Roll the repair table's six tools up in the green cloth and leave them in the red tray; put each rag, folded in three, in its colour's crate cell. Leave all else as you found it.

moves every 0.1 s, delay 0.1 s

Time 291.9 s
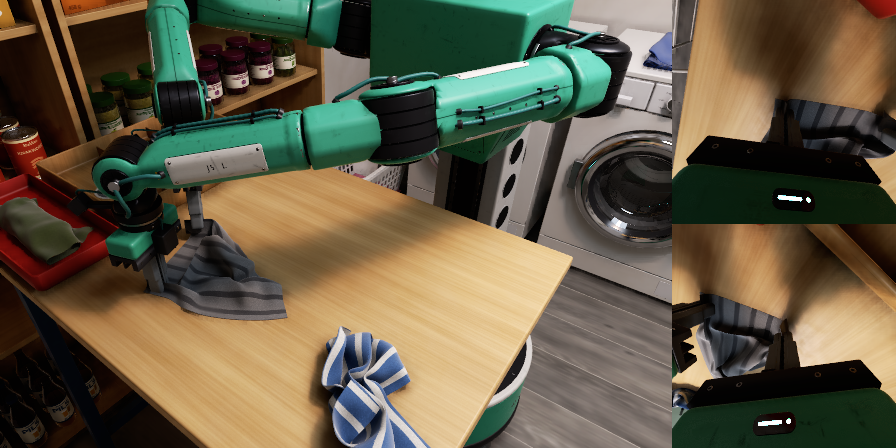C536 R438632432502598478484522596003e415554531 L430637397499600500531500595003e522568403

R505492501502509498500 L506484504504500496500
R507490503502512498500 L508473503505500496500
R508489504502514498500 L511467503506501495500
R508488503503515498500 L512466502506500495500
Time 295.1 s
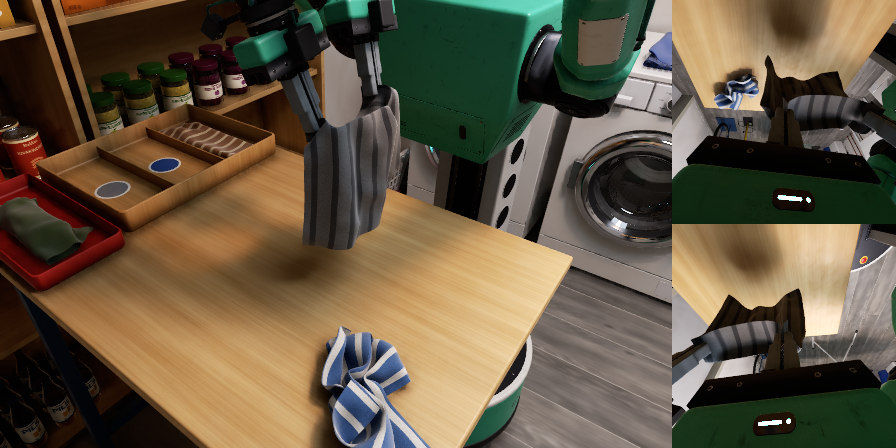C536 R517568428517594471563513577003e443508509 L496569398534594491560486579003e569512386

R525496496498503499500 L520496498499503499500
R514497499 L511497500
hold
hold
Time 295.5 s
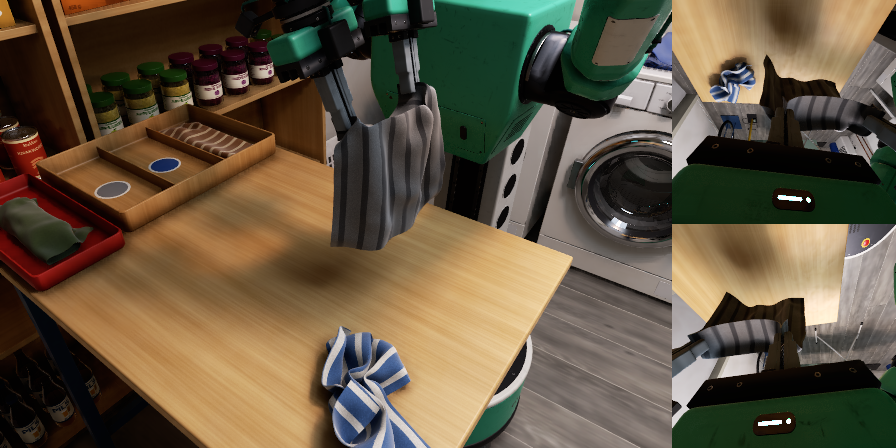C536 R529567425517593468567513573003e450503503 L505568397535593488563486576003e576511383

hold
hold
hold
hold
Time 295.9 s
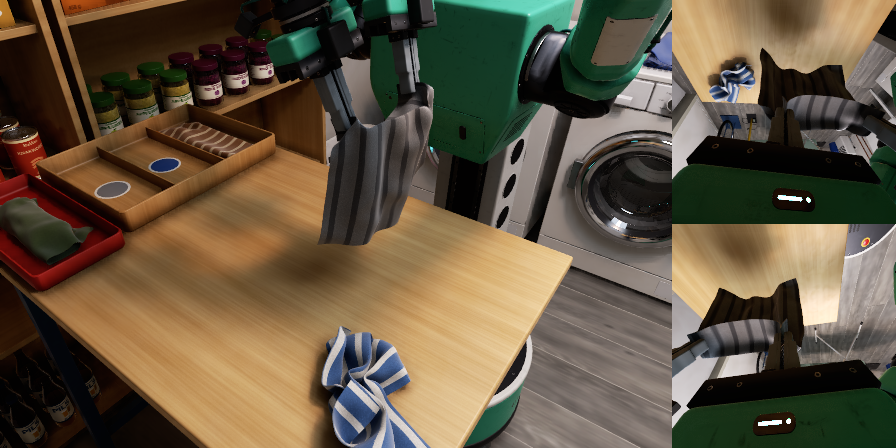C536 R528567425517593468567513573003e450503503 L505568397535593488563486576003e576511383

L499500502
R500499502
hold
L501499501
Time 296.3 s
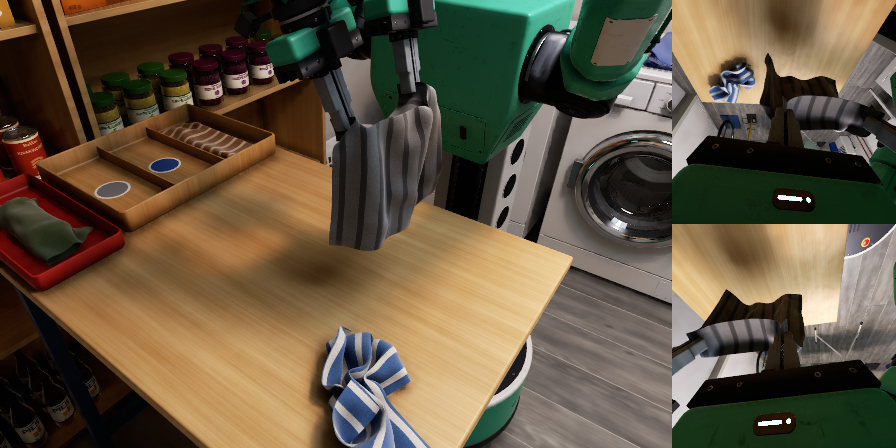C536 R528567425517593468567513574003e450503504 L504568397535593488563486576003e576511383

hold
hold
hold
hold
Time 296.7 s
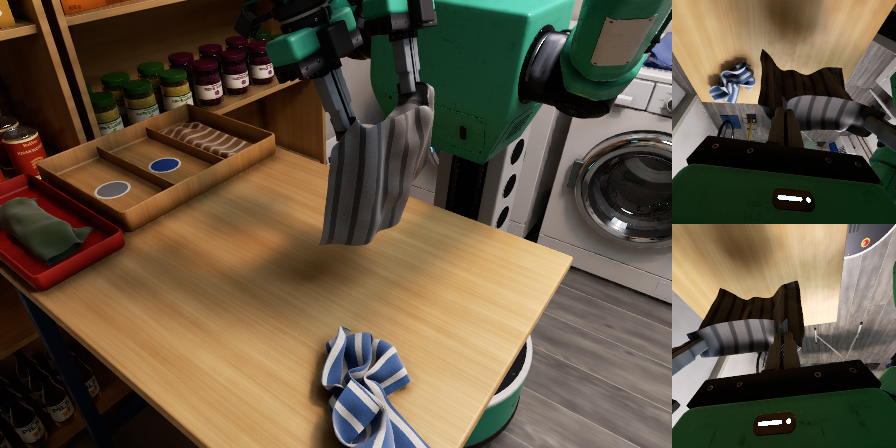C536 R528567425517593468567513574003e450503504 L505568397535593488563486576003e576511383

hold
hold
hold
hold
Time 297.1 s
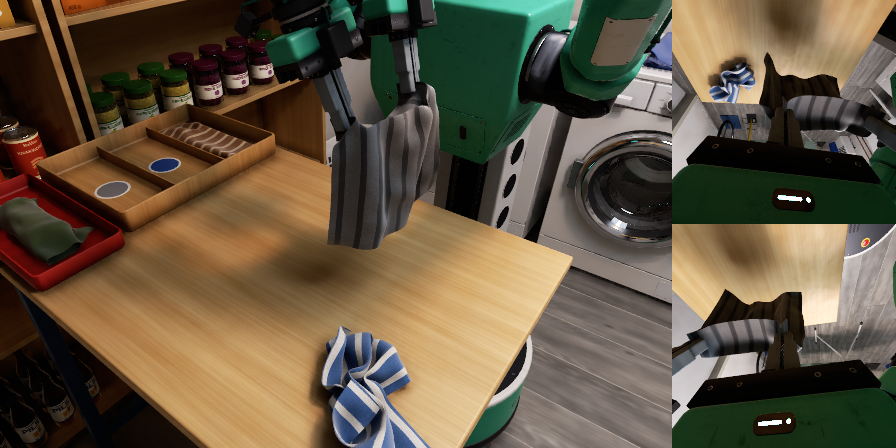C536 R528567425517593468567513574003e450503504 L504568397535593488563486576003e576511383

hold
hold
hold
hold
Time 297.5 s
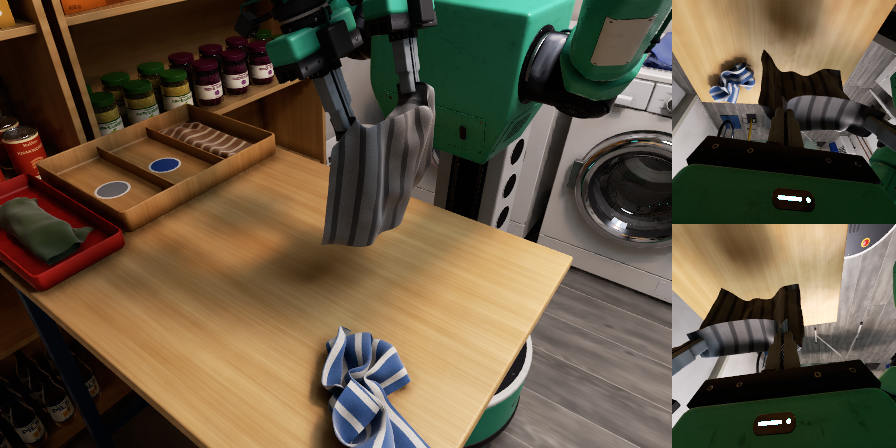C536 R528567425517593468567513574003e450503504 L504568397535593488563486576003e576511383

hold
hold
hold
hold
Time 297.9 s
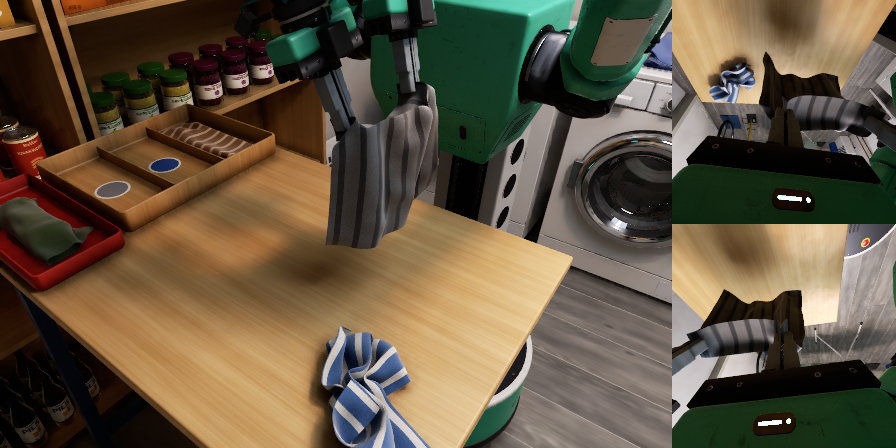C536 R528567425517593468567513574003e450503504 L504568397535593488563486576003e576511383

hold
hold
hold
hold
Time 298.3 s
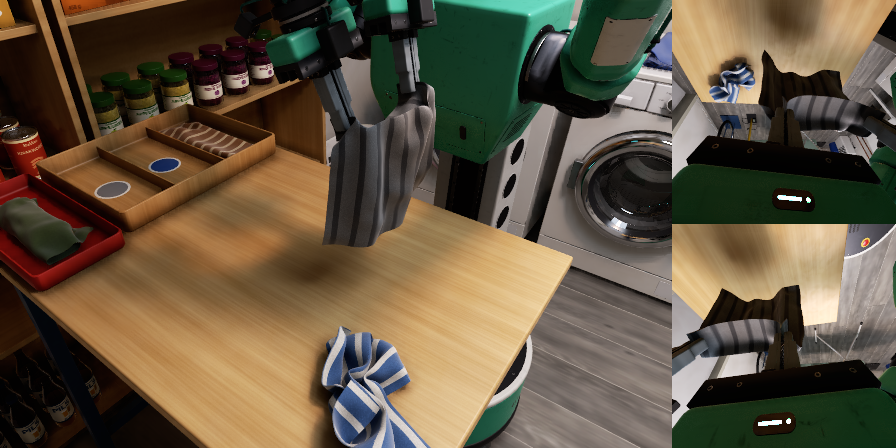C536 R528567425517593468567513574003e450503504 L504568397535593488563486576003e576511383

hold
hold
hold
hold
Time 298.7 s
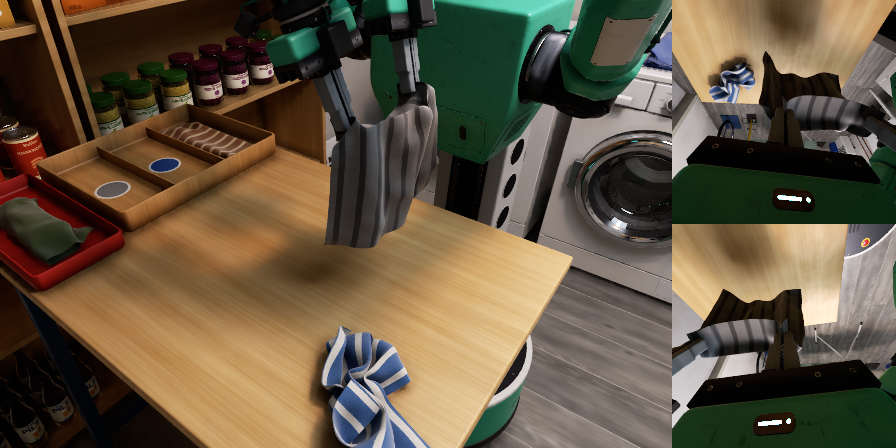C536 R528567425517593468567513574003e450503504 L504568397535593488563486576003e576511383

hold
hold
hold
hold
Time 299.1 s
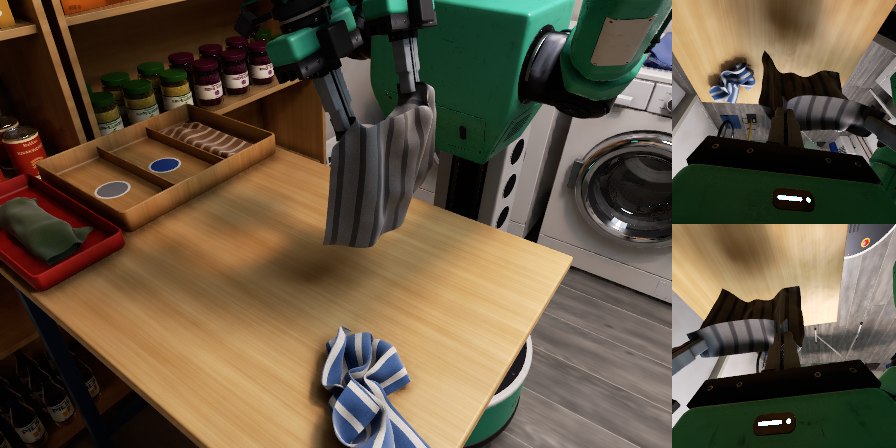C536 R528567425517593468567513574003e450503504 L504568397535593488563486576003e576511383

hold
hold
hold
hold
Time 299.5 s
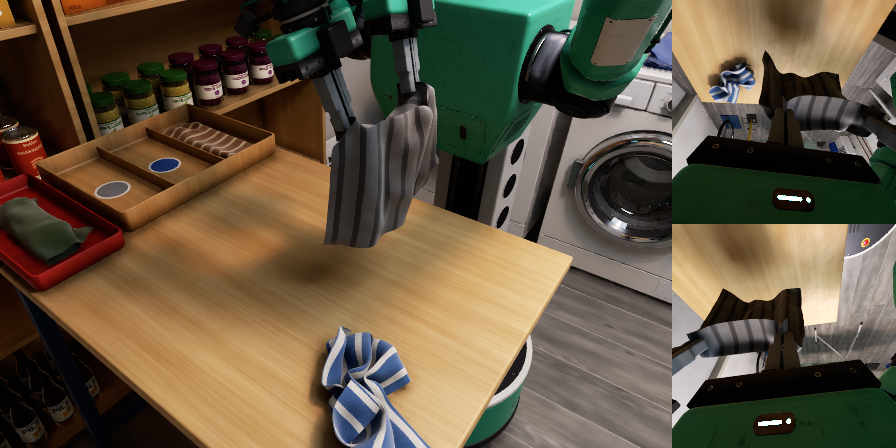C536 R528567425517593468567513574003e450503504 L504568397535593488563486576003e576511383

hold
hold
hold
hold
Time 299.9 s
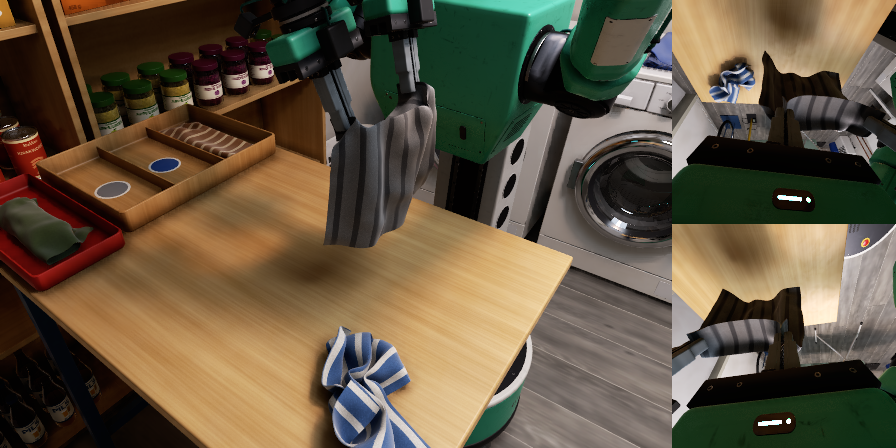C536 R528567425517593468567513574003e450503504 L504568397535593488563486576003e576511383

hold
R510506497e508498491 L510505497e508501496
R520513492e515496482 L520512492e517503490
R528517488 L528516488e523507486
R530520486501500501500 L529519486501500501500e526509484
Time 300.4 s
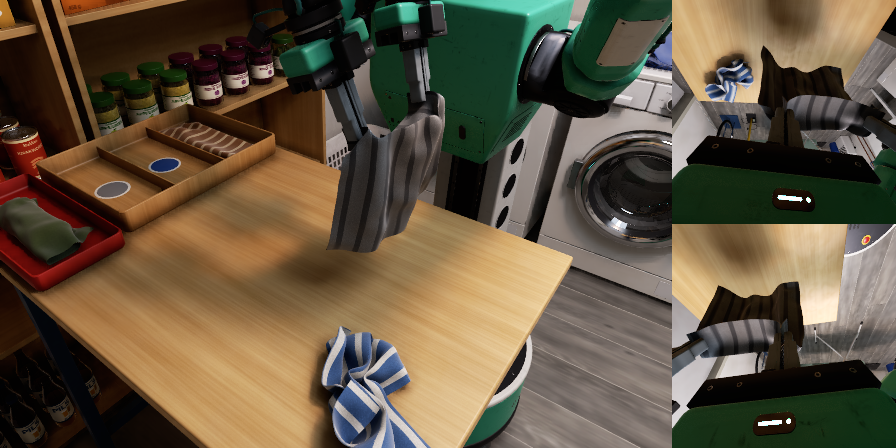C536 R534571423517593468567513574003e453502500 L510571395535593488563486576003e580511381

R528522488 L526521488
R524523491 L522522490501500501500
R517524495501500501500 L516524494501500501500
R512525496 L511526496501500501500
